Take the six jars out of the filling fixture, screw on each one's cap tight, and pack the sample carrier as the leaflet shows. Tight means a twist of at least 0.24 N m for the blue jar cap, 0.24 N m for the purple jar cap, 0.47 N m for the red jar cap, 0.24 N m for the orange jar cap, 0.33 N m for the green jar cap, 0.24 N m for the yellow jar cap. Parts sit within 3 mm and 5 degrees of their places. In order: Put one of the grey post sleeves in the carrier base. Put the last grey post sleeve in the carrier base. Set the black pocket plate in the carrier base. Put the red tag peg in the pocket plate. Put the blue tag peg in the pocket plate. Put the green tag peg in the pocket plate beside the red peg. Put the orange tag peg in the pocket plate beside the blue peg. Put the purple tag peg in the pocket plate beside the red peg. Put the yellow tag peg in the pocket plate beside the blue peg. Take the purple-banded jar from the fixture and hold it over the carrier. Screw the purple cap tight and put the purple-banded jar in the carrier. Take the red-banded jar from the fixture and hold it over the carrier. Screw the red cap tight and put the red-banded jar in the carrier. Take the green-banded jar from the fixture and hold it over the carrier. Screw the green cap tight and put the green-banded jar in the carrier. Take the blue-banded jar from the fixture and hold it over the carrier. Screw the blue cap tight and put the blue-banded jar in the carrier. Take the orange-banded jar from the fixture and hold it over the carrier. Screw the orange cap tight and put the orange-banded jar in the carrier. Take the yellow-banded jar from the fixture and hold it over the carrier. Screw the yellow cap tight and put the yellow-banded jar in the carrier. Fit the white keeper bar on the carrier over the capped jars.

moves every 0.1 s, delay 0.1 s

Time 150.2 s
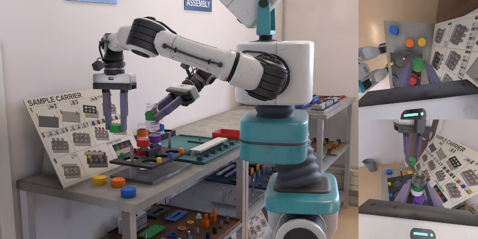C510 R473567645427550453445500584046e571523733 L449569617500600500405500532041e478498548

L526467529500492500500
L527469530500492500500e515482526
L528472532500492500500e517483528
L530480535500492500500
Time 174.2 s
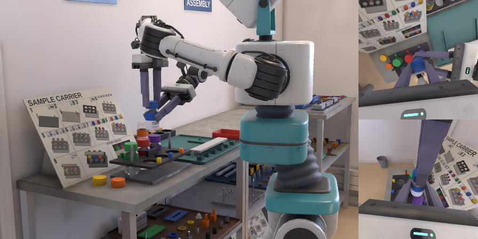C510 R473567645438550440430500572046e571515732 L474557646500600500573500569041e484502573

R500499501500496500500 L500501500500553500500
R500499500500496500500 L500501499500552500500e499503501
R500500500500496500500 L500501499500552500500
R500499500500496500500 L500501499500552500500
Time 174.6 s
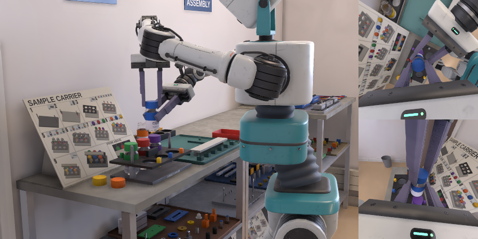C510 R473567645442550436426500567046e571517733 L475557646500600500600500497041e484504573

R500500500499496500500 L500501500500552500500e500501501
R501500500499496500500 L500501500499552500500
R501499501500496500500 L501500500500552501500
R501499500500495500500 L500500500500552500500
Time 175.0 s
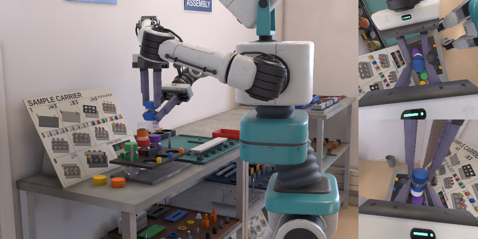C510 R473567645446550432422500562046e570519733 L475557646500600500568499427041e484505574

R500500500500496500500 L500501499500552500500
R500500500500496500500 L500501500500552500500e499503500
R500500500500496500500 L500500500500552500500
R500499500499496500500 L500500500500552500500
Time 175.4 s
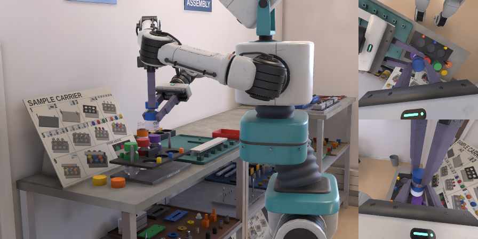C510 R473567645451550429417500556046e569521733 L475557646500600500487500401041e483507574

R501500500500496500500 L500500500500553500500e500501500
R500500500500496500500 L500500500500551500500
L500500499500545500500
L500500500500537500500
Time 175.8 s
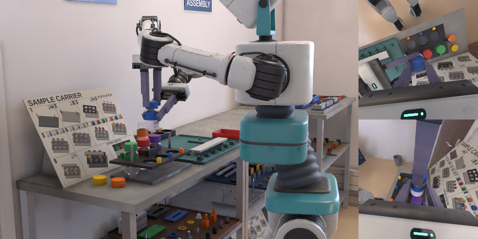C510 R474567645455550426414500552046e568523732 L475557646500600500428500431041e483508574

L501500500500529500500
L501499500500522500500
L501499500500513500500
Le500498499
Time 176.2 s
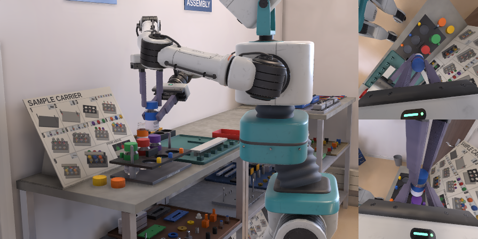C510 R473567645454550427415500553046e568522733 L474557646500600500405500469041e483509574

hold
R501500499
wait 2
R501500499500497500510
R501500499500497500505
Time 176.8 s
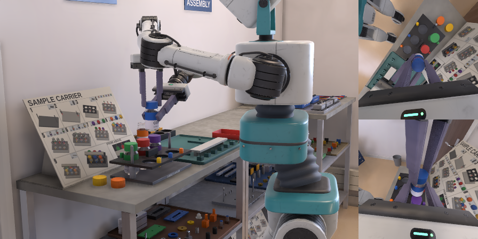C510 R473567645454550427415500553046e568522733 L474557646500600500405500470041e483508574

hold
L500500500
hold
hold
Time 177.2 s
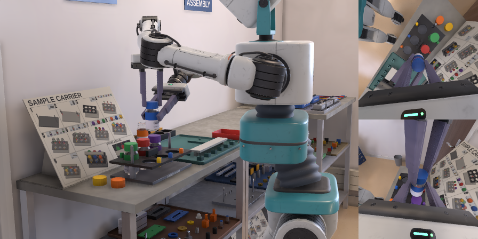C510 R474567645455550426414500552051e568522732 L475557646500600500404500473041e483508574

R503498504
R506494510
R509491517 L501499499500492500500
R510490524500502500500 L502499496500479500500
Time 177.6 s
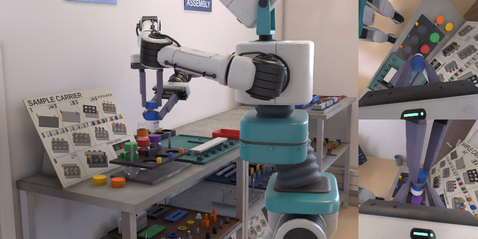C510 R475565647456550426414500551051e572523733 L475557646500600500404500471041e483509574

R507495529500508499500 L502500494500465500500e498496493
R501503532500517500500 L503500492500454500500
R496510534500522500500 L503499491500448500500
R495514536500524500500 L503499491500446499500
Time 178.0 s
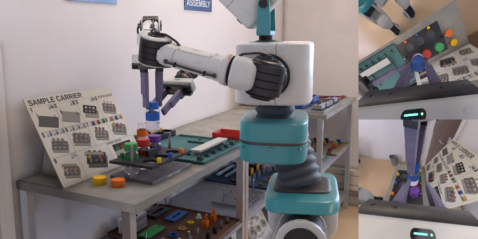C510 R477564659446550432422500562051e582524734 L476557644500600500428500431041e482508571

R494515535500524500500 L503500491500447499500e497496491
R495513533500522500500 L504500491499450500500e498494491
R496512532500521500500 L504500492499452500500e498495491
R497513532500521500500 L503500492500454500500e497498491
